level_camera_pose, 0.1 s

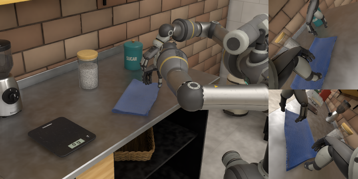R 88 610 1446, 5 100 0, -88 5 -48, 47, tips 13 10 105, 17 69 105, 3 69 105, -11 69 102, -23 71 92. L 95 607 1279, 5 100 -3, 66 -5 -75, 46, tips 12 -10 104, 18 -69 105, 3 -69 105, -11 -69 102, -23 -71 92. Camera 1093, 0 45 89, 100 -1 0
R522652612505600500412505452047t500500500i500500500m500500500r500500500l500500500 L524652570505600497566495425046t500500500i500500500m500500500r500500500l500500500

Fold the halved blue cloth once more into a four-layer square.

R518653613504600501421503439047l501500500 L524652577503600497555496417046m500499500r500500501
